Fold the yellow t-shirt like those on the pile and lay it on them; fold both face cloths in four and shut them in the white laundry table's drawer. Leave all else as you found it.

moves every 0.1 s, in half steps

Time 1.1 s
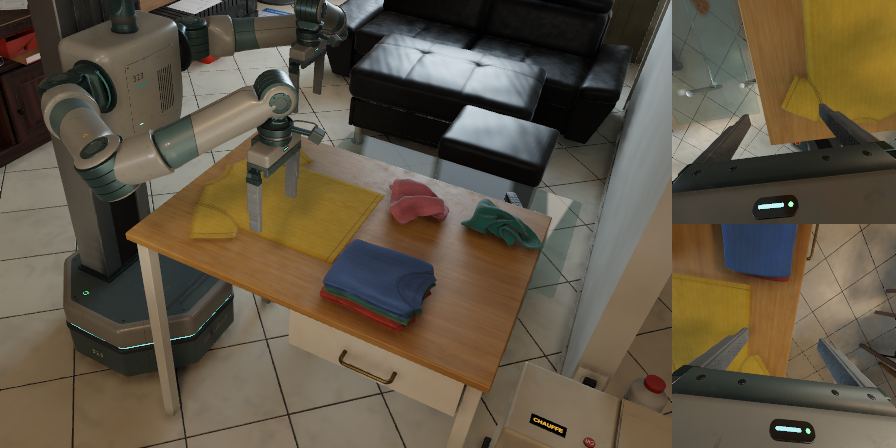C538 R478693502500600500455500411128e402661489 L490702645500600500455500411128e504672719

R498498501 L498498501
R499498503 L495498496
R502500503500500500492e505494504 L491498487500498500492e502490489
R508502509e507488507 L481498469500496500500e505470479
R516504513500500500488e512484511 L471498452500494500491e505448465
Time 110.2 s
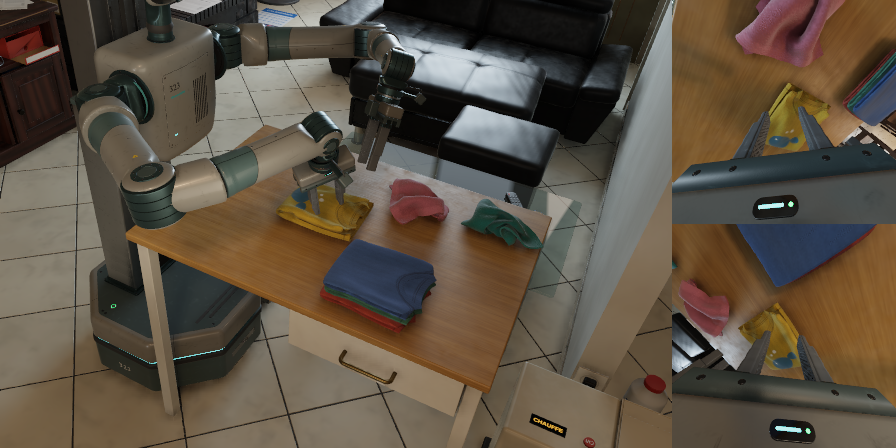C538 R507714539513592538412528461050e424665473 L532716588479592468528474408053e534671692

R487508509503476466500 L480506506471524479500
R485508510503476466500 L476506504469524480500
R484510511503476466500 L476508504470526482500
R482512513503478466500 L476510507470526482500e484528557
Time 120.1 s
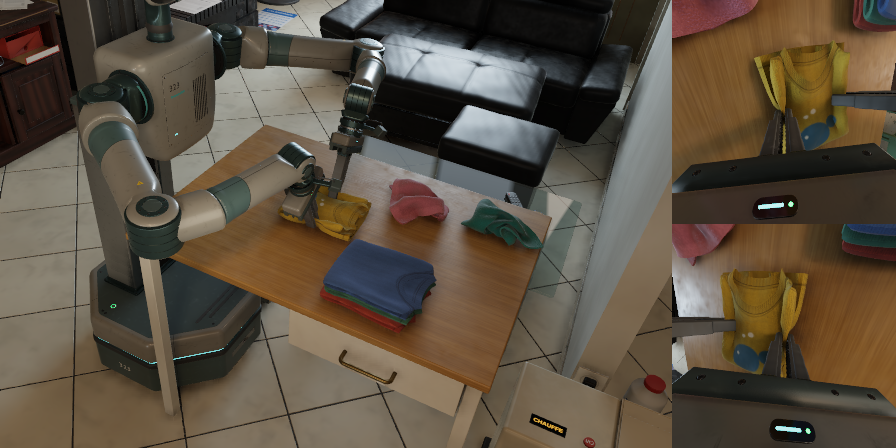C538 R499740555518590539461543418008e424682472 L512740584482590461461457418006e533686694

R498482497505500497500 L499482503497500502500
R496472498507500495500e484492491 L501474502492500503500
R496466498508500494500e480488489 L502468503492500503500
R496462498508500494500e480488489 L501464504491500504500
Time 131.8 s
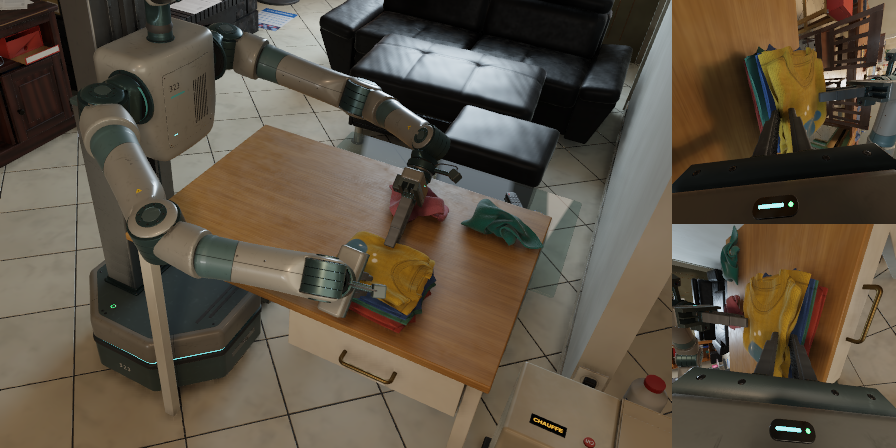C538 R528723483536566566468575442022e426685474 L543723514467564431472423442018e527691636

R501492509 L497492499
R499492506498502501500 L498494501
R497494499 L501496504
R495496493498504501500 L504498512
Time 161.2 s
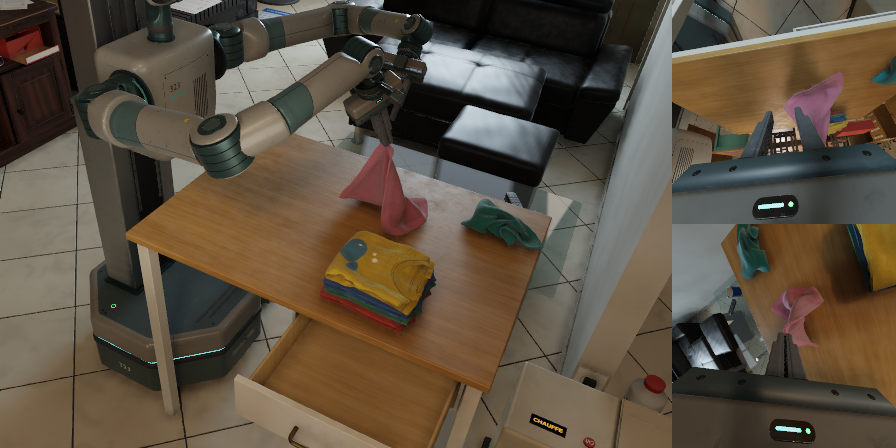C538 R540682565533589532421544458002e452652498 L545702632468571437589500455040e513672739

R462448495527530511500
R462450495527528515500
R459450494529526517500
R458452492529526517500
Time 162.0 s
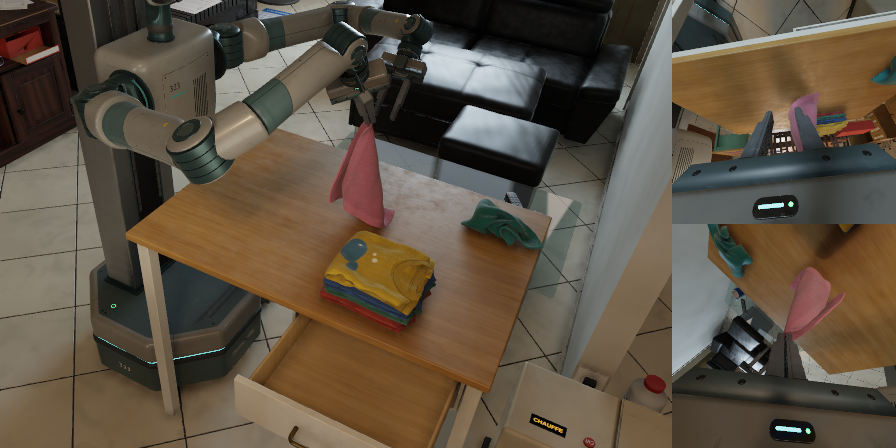C538 R528667563529582549406535497002e444650490 L545702632468571437589500455040e513672739

R458458495529528517500
R457458493529526517500
R457458493529526517500
R457460493529526517500
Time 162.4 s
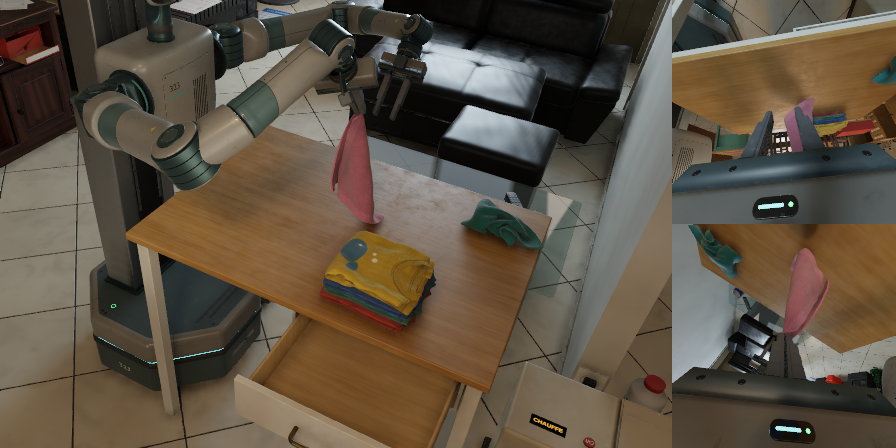C538 R521661562530577557405526516002e438650485 L545702632468571437589500455040e513673739

R457462493527524518500
R457464493526524516500
R459466494525522515500
R462470495522520514500
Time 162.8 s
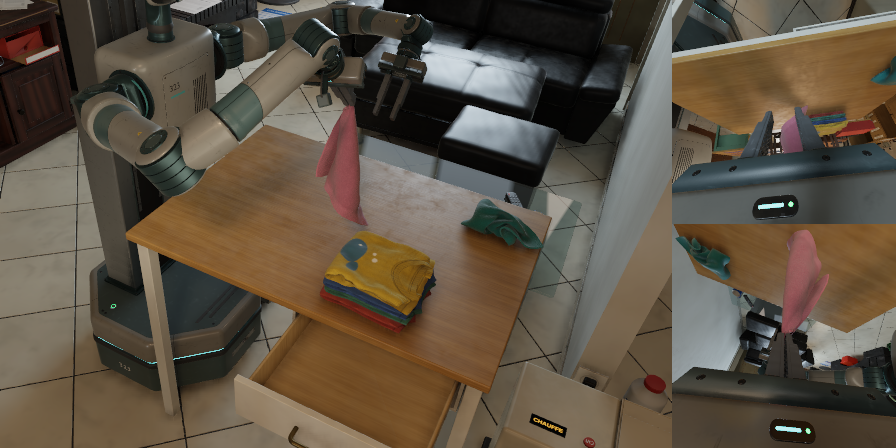C538 R515656561532571563406514532002e432651481 L545702632468571437589500455040e513673739

R465474495521518512500
R468476496518516512500
R472478495517516510500
R475482495513512508500
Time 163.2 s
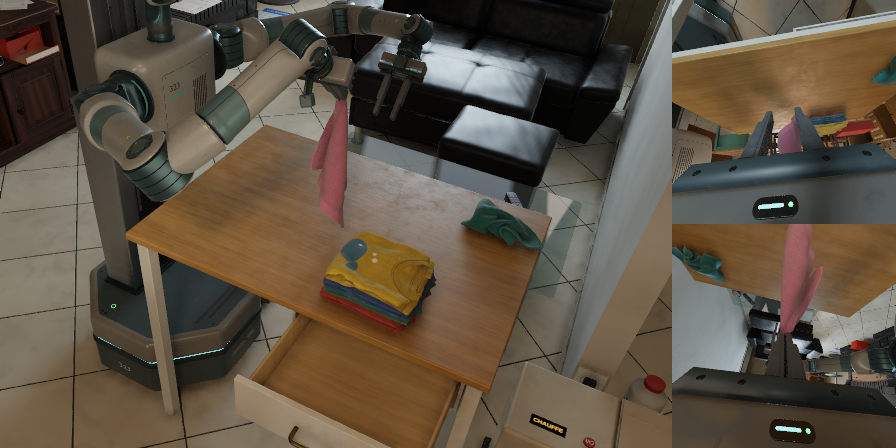C538 R511652560533567567409505541002e427651477 L545702632468571437589500455040e513673739

R479486495512510506500
R485490496508506504500
R489494498507506503500
hold
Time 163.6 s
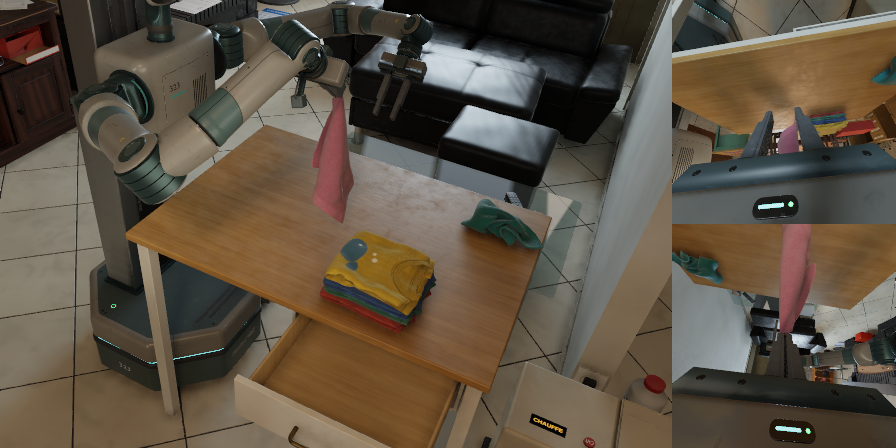C538 R509651560534564568410500545002e425652476 L545702632468571437589500455040e513673739

hold
hold
hold
R497498499
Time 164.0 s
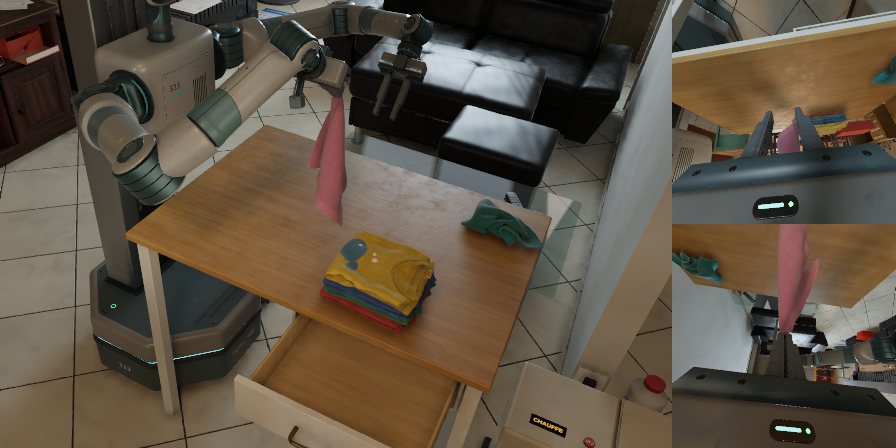C538 R508651560535564569411500545002e424652475 L545702632468571437589500455040e513673739

hold
hold
hold
hold
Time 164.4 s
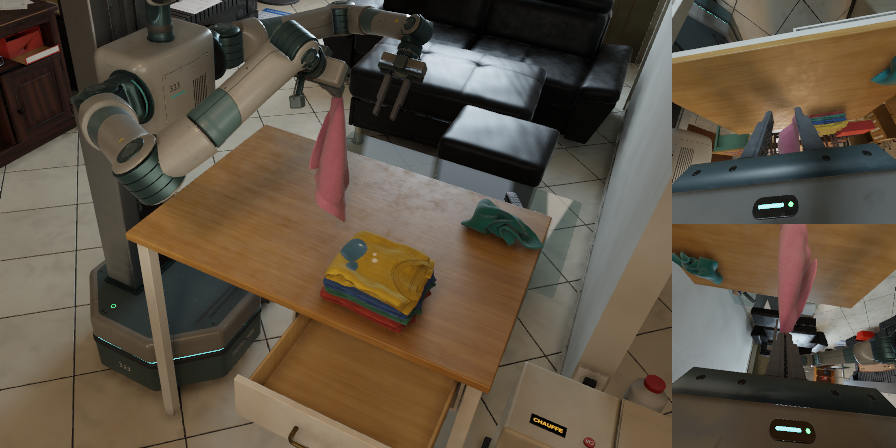C538 R508651560535564569411500545002e424652475 L545702632468571437589500455040e513673739

hold
hold
hold
hold
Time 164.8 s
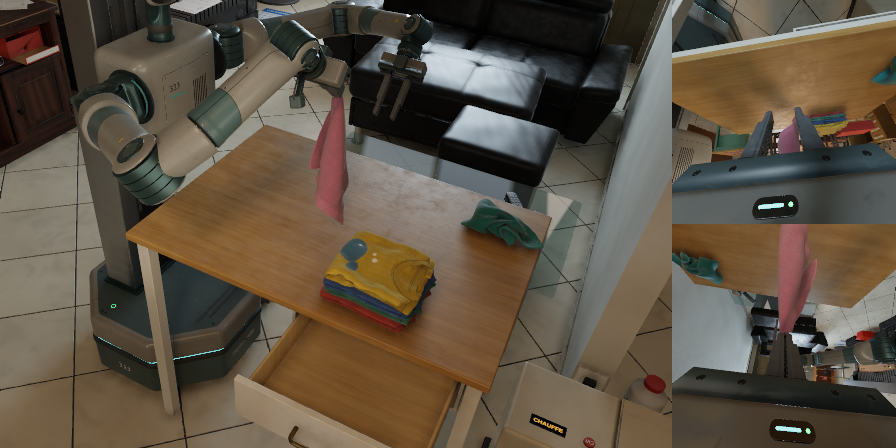C538 R508651560535564569411500545002e424652475 L545702632468571437589500455040e513673739

hold
hold
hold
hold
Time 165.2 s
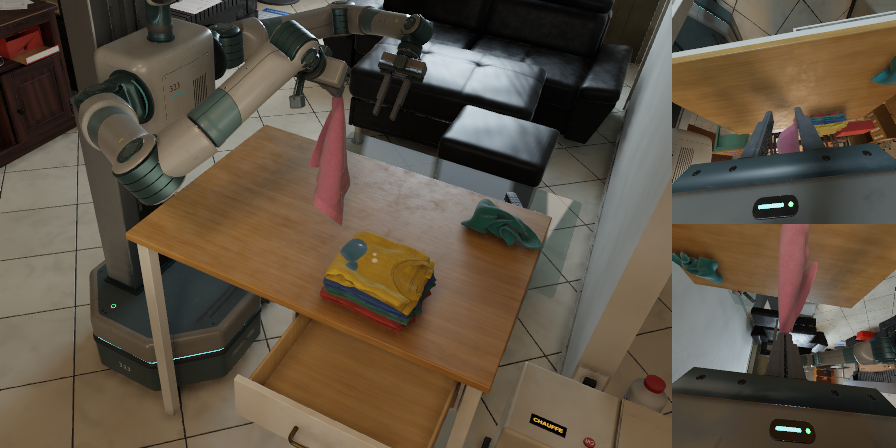C538 R508651560535564569411500545002e424652475 L545702632468571437589500455040e513673739

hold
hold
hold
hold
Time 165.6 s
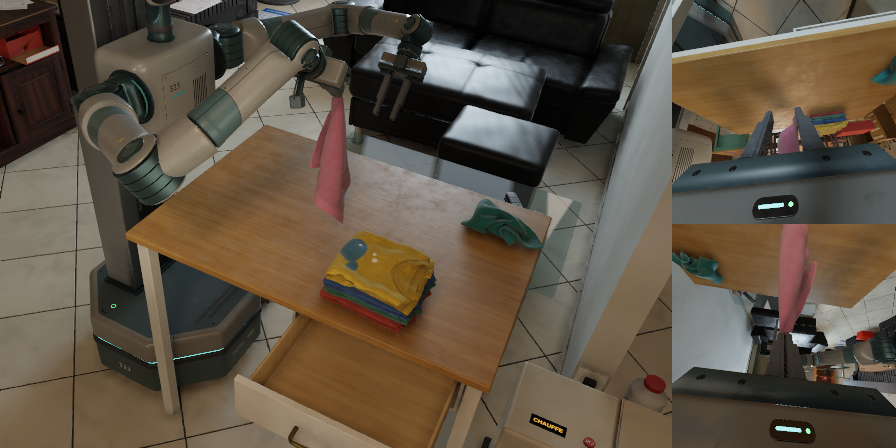C538 R508651560535564569411500545002e424652475 L545702632468571437589500455040e513673739

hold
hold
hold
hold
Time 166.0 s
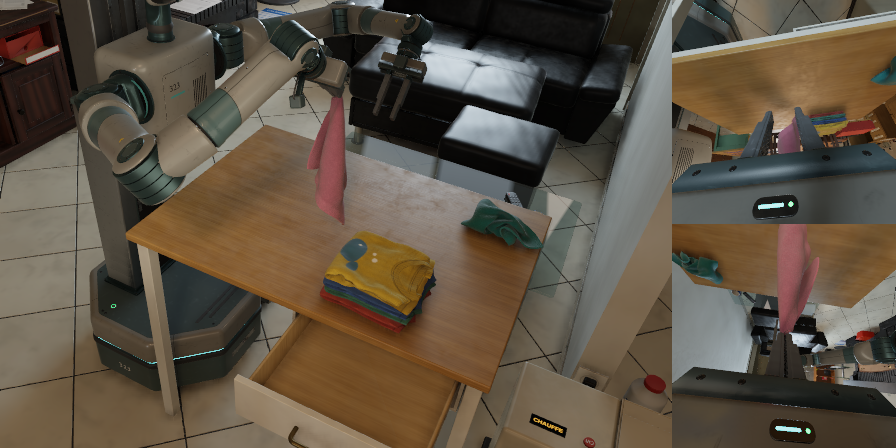C538 R508651560535564569411500545002e424652475 L545702632468571437589500455040e513673739

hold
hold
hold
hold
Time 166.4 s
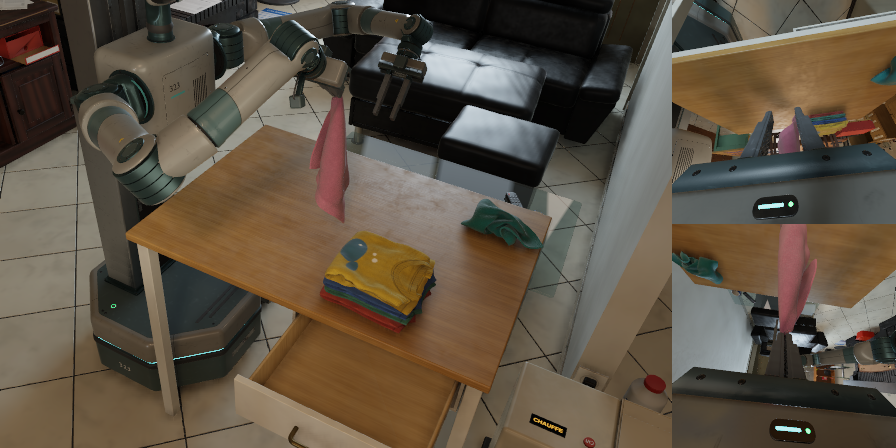C538 R508651560535564569411500545002e424652475 L545702632468571437589500455040e513673739

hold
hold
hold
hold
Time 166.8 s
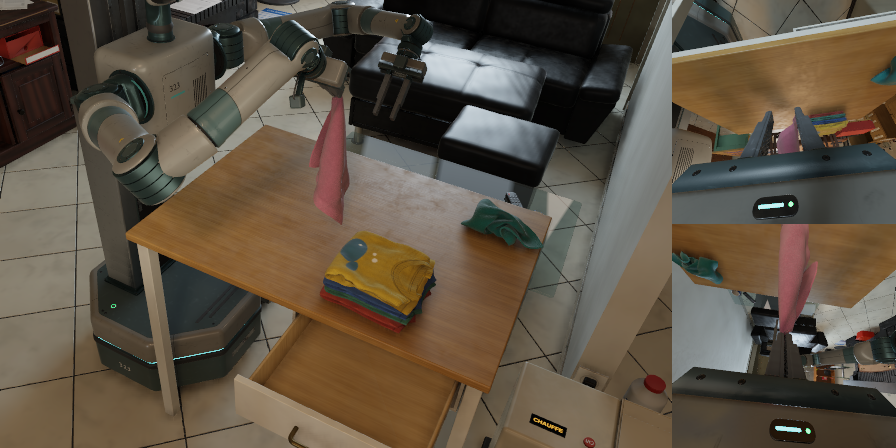C538 R508651560535564569411500545002e424652475 L545702632468571437589500455040e513673739

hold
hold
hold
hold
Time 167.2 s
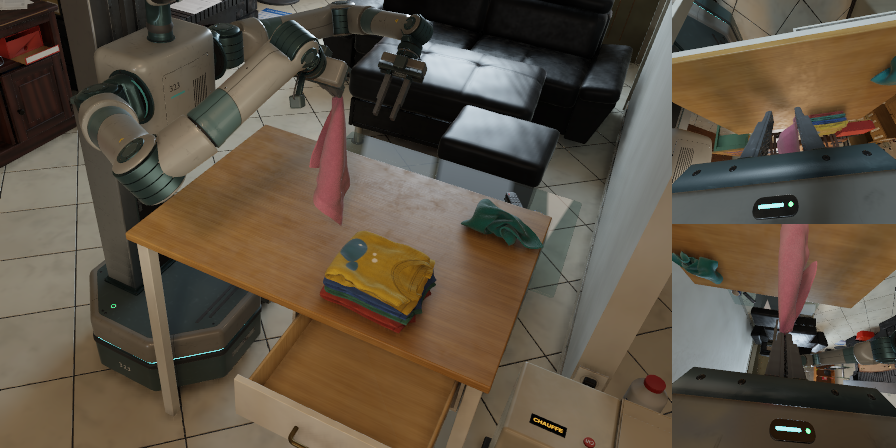C538 R508651560535564569411500545002e424652475 L545702632468571437589500455040e513673739

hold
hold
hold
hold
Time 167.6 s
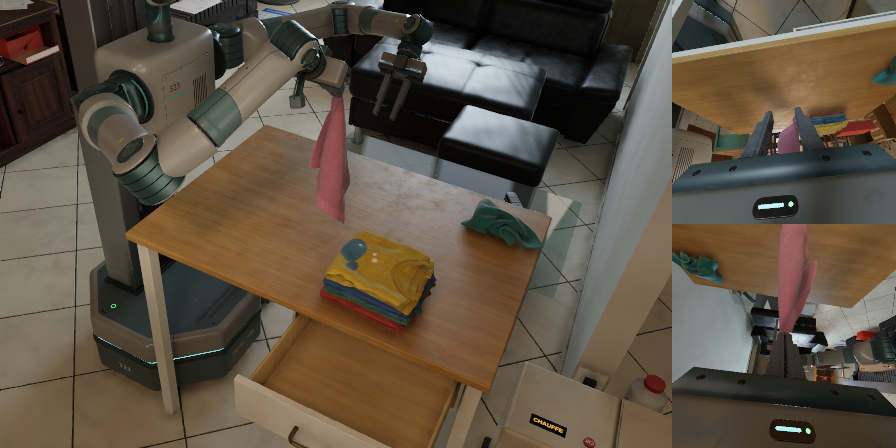C538 R508651560535564569411500545002e424652475 L545702632468571437589500455040e513673739

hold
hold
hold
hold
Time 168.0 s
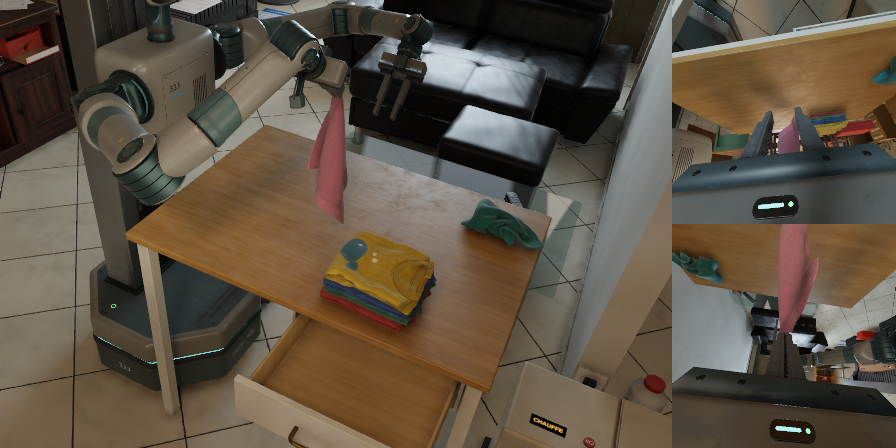C538 R508651560535564569411500545002e424652475 L545702632468571437589500455040e513673739

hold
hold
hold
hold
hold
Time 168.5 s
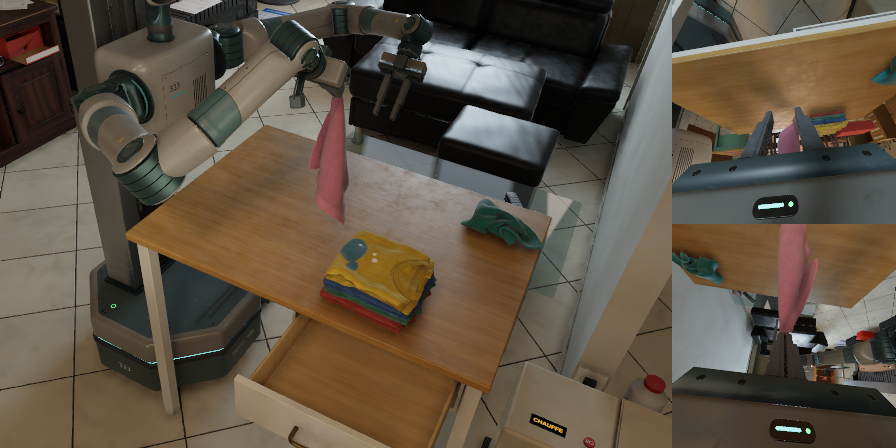C538 R508651560535564569411500545002e424652475 L545702632468571437589500455040e513673739

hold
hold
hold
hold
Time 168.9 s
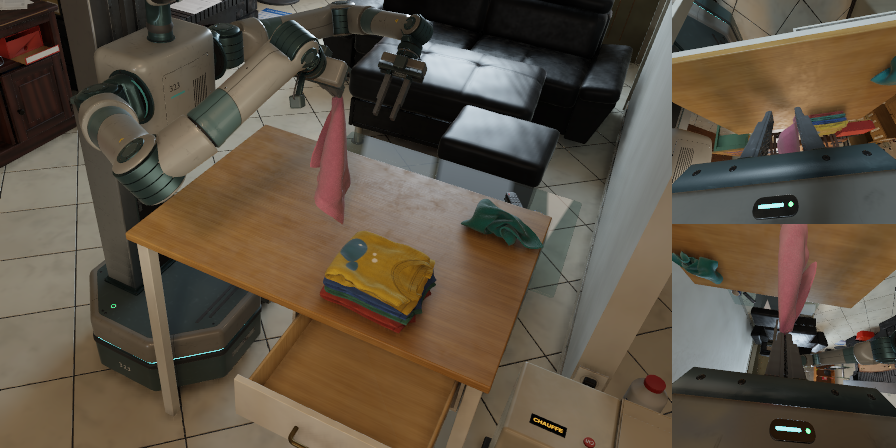C538 R508651560535564569411500545002e424652475 L545702632468571437589500455040e513673739

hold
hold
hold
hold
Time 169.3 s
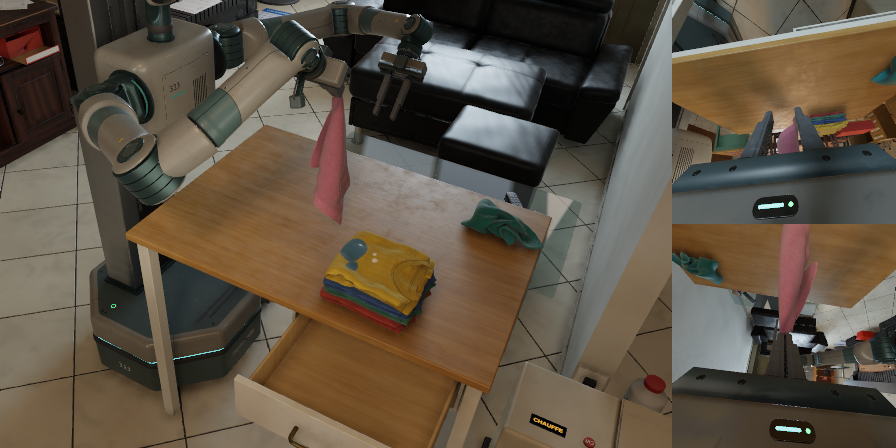C538 R508651560535564569411500545002e424652475 L545702632468571437589500455040e513673739

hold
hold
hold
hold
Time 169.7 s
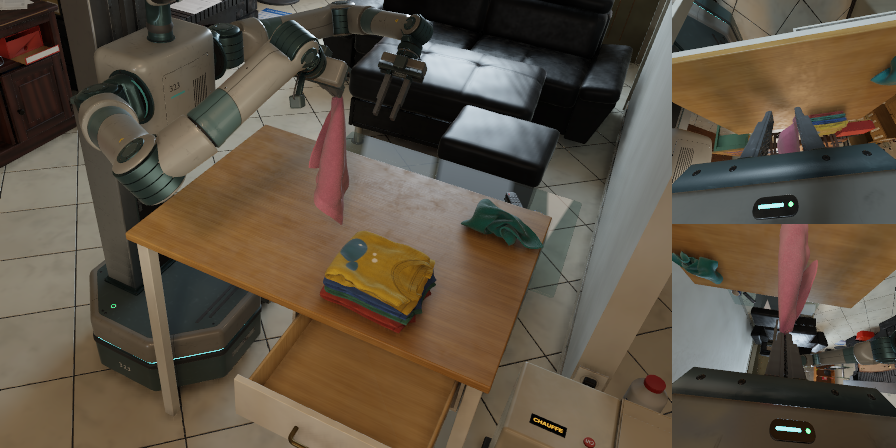C538 R508651560535564569411500545002e424652475 L545702632468571437589500455040e513673739

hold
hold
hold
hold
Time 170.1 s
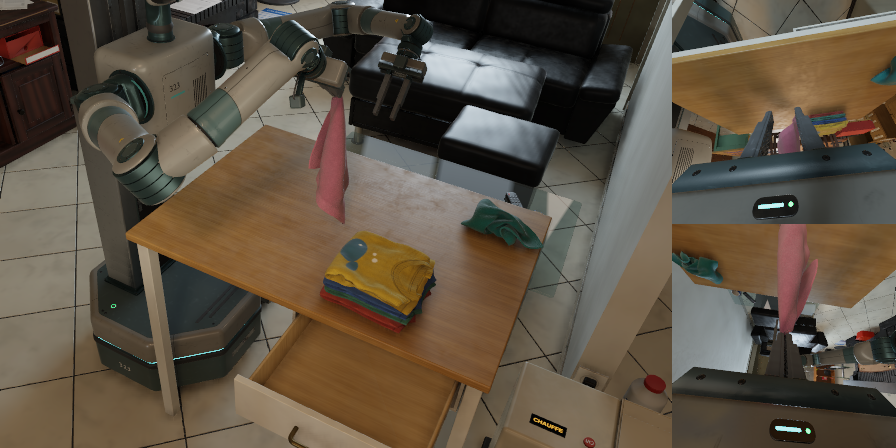C538 R508651560535564569411500545002e424652475 L545702632468571437589500455040e513673739

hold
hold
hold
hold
R497498499501502502500 L496496501
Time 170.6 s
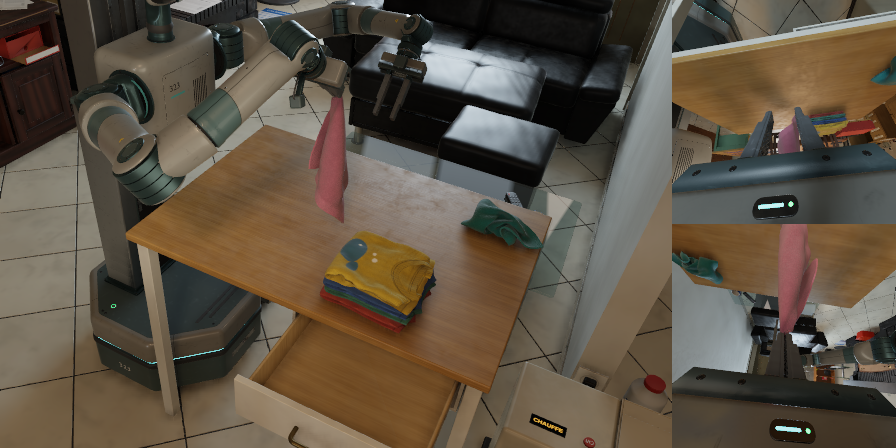C538 R508651560535564569411500545002e424652475 L545702632468571437589500455040e513673739

R498496501499502503500 L494496499
R500496500502506506500 L492496498498498501500
R500496500501508509500 L491496497497496499500
R502498499504514512500e501484504 L489494495496496501500
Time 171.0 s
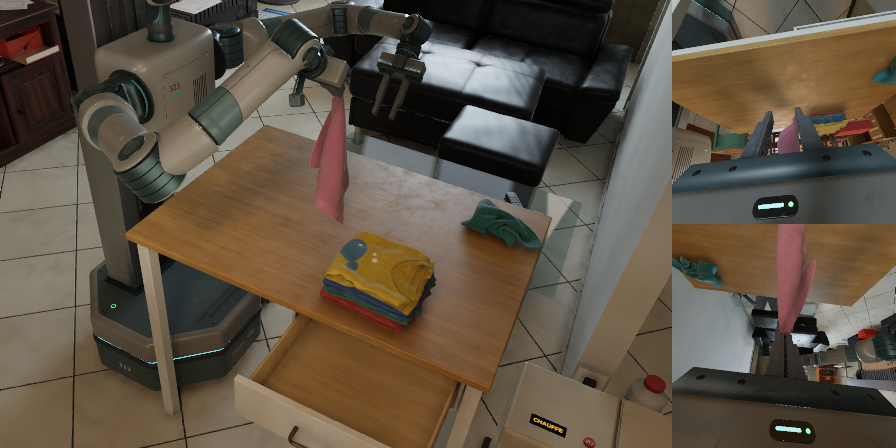C538 R509651560534565568412497548002e424651476 L544702632469570436590500456040e513673739

R500498500503516515500 L488492494496494501500
R502496499503520518500 L487492492494494502500
R502498499502522520500 L486492490494492502500
R503496498503524522500 L486492487492492503500
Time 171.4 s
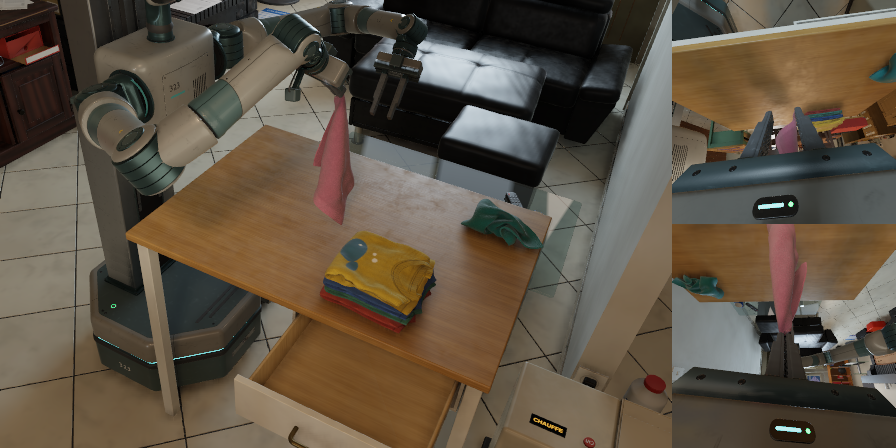C538 R510650560535567565418488557002e424648476 L542701630470568433591500459040e511673741

R504498499504526524500 L485490486492492503500
R504498499505528525500 L484490484492490503500
R504496499505530528500 L483488483492490503500
R504496499504532531500 L481490484492490503500
